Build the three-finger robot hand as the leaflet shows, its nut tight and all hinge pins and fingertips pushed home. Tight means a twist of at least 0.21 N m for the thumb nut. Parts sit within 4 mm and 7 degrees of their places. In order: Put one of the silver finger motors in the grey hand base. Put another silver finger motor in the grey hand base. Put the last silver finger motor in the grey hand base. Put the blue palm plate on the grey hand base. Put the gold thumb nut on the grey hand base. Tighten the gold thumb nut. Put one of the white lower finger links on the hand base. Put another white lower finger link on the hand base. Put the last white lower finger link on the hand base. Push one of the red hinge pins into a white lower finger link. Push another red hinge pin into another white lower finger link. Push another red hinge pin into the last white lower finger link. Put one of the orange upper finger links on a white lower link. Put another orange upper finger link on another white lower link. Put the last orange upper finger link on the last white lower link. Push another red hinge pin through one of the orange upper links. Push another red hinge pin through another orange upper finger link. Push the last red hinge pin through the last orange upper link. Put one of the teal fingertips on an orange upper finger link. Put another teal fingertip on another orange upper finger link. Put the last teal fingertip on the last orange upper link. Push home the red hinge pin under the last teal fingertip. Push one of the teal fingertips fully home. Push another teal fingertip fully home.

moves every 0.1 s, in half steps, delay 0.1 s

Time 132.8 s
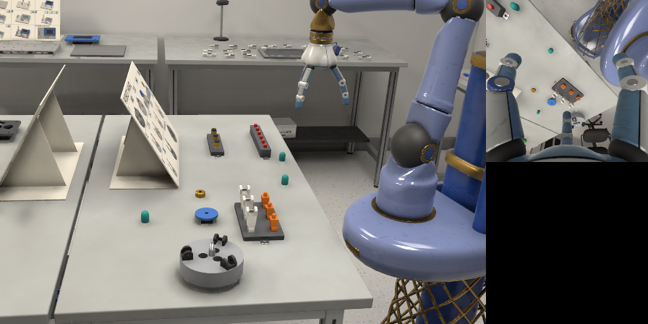C523 R554608618501600501539501408142t500418647i571541647m429541647e628543589

hold
R500498500t500506500i495497500m505497500
Rt500512500i490494500m510494500
R500498500t500511500i490494500m510494500
R500498500t500509499i491495499m509495499
Rt500506500i491495500m509495500
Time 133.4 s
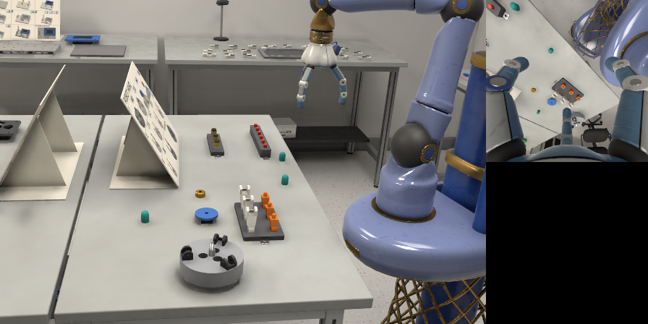C523 R554608618501600501539501408121t500431647i559534647m441534647e628543589

Rt500505500i490495500m510495500
Rt500506500i490494500m510494500
R500498500t500507500i490494500m510494500
R500490500t500508500i490494500m510494500e500490500
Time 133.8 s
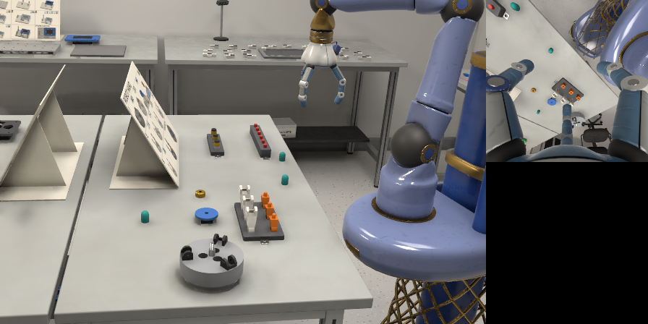C523 R554607618501600501539501408099t500438647i548528647m452528647e628543589

R500476500t500508500i490494500m510494500e500476500
R500462500t500508500i490494500m510494500e500462500
R500450500t500508500i490494500m510494500e500458500
R500448500t500509500i489494500m511494500e500458500
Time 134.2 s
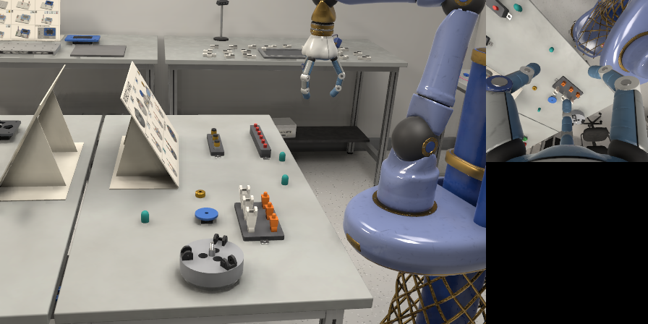C523 R554600618501600501539501408074t500448647i536521647m464521647e628536589

R500454500t500510500i489494500m511494500e500458500
R500456500t500512500i489494500m511494500e500458500
R500458500t500512500i489494500m511494500e500458500
R500460500t500512500i495497500m505497500e500458500
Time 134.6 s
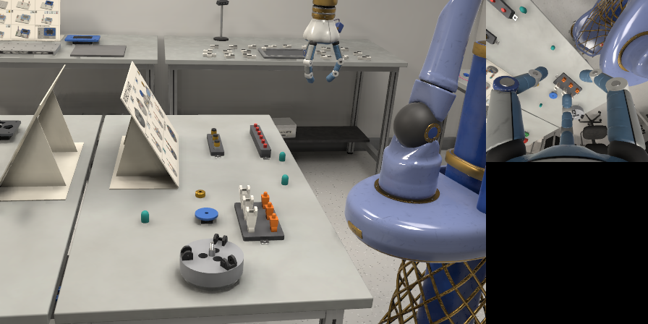C523 R554590618501600501539501408046t500462647i524514647m476514647e628528589

R500458500t500513500i495497500m505497500e500458500
R500458500t500513500e500458500
R500460500t500505498i490494496m510494496e500458500
R500470500t500502500i499499500m501499500e500458500
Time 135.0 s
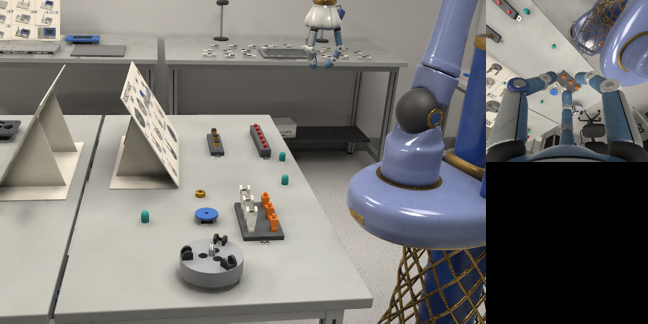C523 R554582618501600501539501408028t500476647i518511646m482511646e628519589

Rt500502500e500472500
R500496500
hold
Ri501501500m499501500
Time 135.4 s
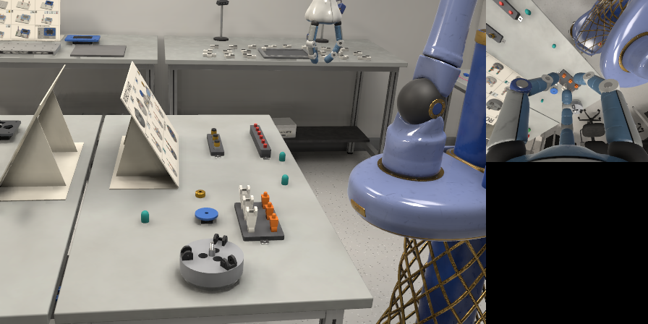C523 R554580618501600501539500408027t500478646i518510647m482510647e628515589

hold
hold
B502494492
B506482476
B509468459
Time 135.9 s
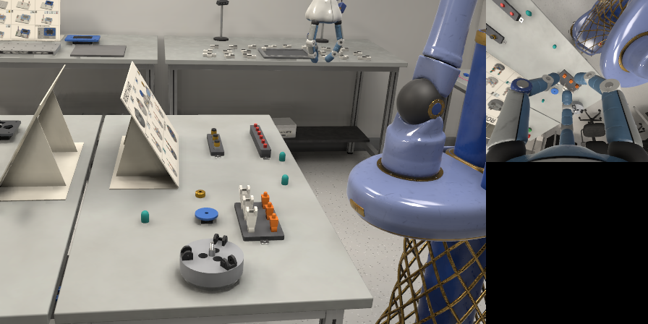C523 R553580622500600501537501407028t500478646i519511647m481511647e626515591

B512458445
B513454439
B513456441
B510463451
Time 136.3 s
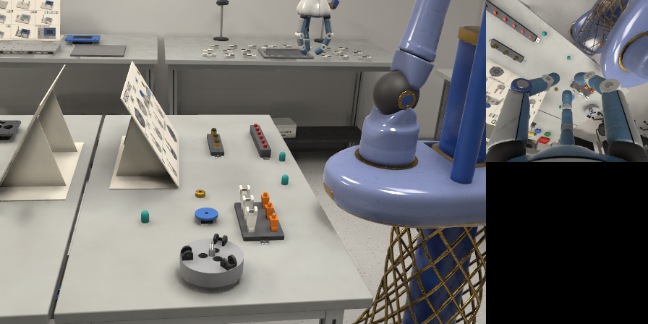C523 R550580648501600501521500402028t500478646i519511647m481511647e617515605

B508474465
B504489485
hold
hold
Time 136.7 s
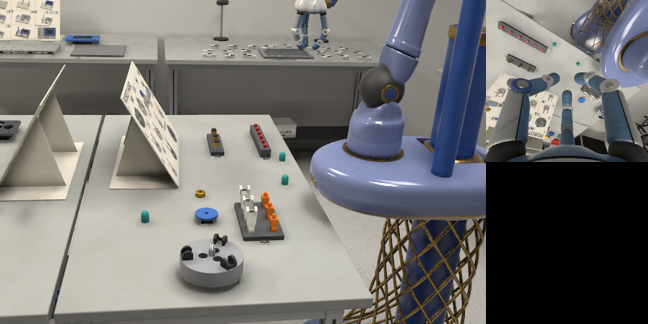C523 R550580657501600501515500401028t500478646i519511647m481511647e615515611

hold
hold
hold
hold
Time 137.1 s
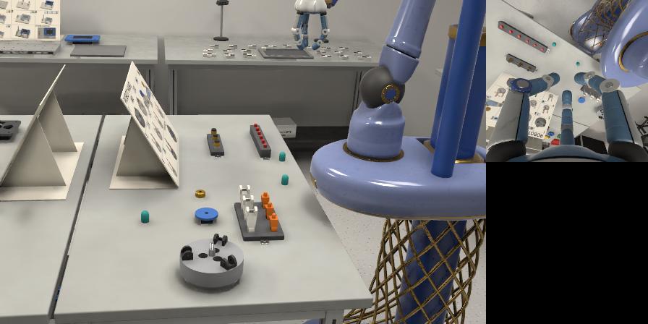C523 R550580657501600501515501401028t500478646i519511647m481511647e615515611

R500500500
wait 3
R498500501
R490496503504502500500
R477494509509506499500e474492488
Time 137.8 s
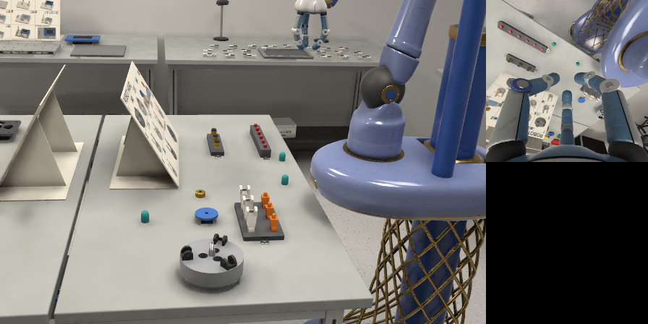C523 R550580657501600501515501401028t500478646i519511647m481511647e614515611

R463492513512508497500e452486478
R446492519515510498500e432484476
R429498526520512498500e414484477
R415510530521512497500e396488483
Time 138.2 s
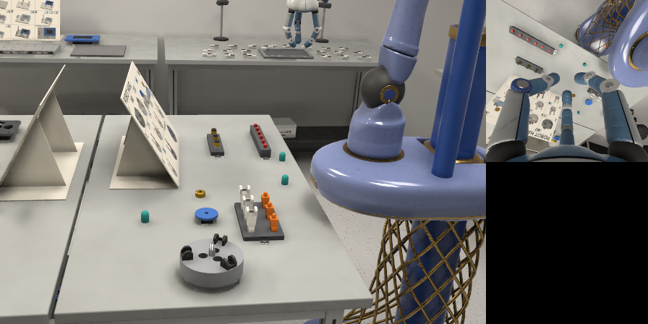C523 R541578661503599510509510401028t500478646i519511647m481511647e600512606

R402528535519512496500
R392548541517512497500
R387574545512512497500e368522521
R390600545506512499500e373534541
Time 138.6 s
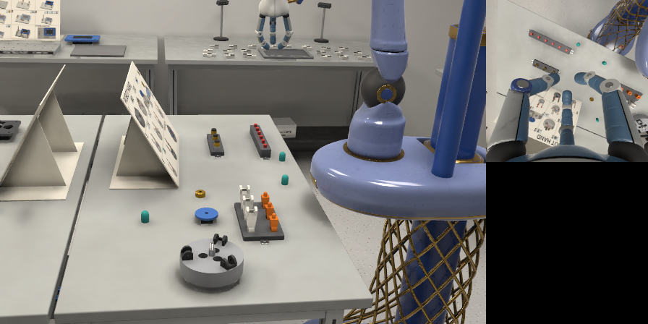C523 R520586669508597522501522402028t500478646i519511647m481511647e573513607

R397626550501512502500e378548561
R407642547496512505500e392558569
R421656540491514508500e406568580
R436658534487516510500e425574585
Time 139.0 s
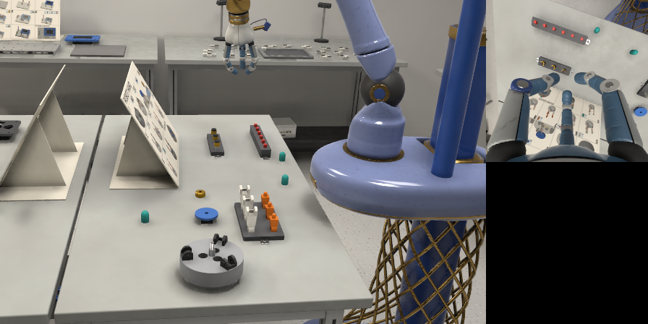C523 R499612678511597520492521402028t500478646i519511647m481511647e549526621

R448652526484518512500e443574583
R462638518482518513500e460570578
R472618512485516514500e476562568
R481594507488514512500e489552556
